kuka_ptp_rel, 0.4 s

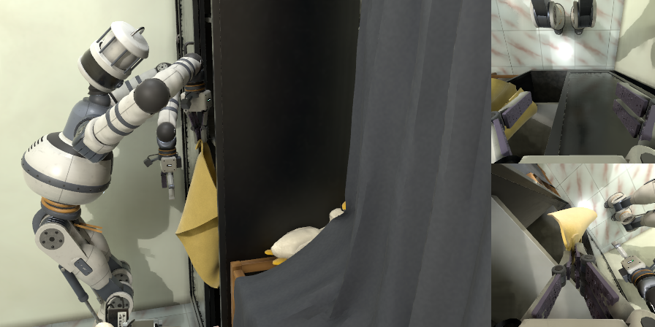R joints 158 44 75 109 -58 -94 9, 369 -177 982, 9 1 -100, -80 59 -7, 4. L joints 141 9 53 126 97 49 -74, 279 36 723, 0 0 -100, 0 100 0, 120. Torso joints 378. Camera 113 -1760 1406, 23 92 -31, 97 -25 -1

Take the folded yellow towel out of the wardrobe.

R: PTP_REL {A1 2.58, A2 -3.50, A3 4.55, A4 -9.59, A5 4.16, A6 -9.12, A7 -9.10}
R: GRIP(0.0)
L: PTP_REL {A1 0.19, A2 0.05, A3 0.12, A4 0.06, A5 0.12, A6 0.09, A7 -0.02}
